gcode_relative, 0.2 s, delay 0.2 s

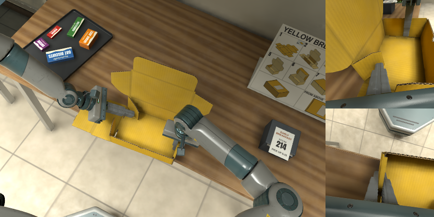R 558 -149 804, 0 0 -100, -10 99 0, 8. L 592 72 819, 38 -74 -56, -89 -46 1, 0. Base. Camera 165 -174 1861, 43 12 -89, 43 -90 9

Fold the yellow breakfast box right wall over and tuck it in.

T1 G91 G1 X0.0 Y0.0 Z0.0 A0.0 B0.0 C0.0 S5.0
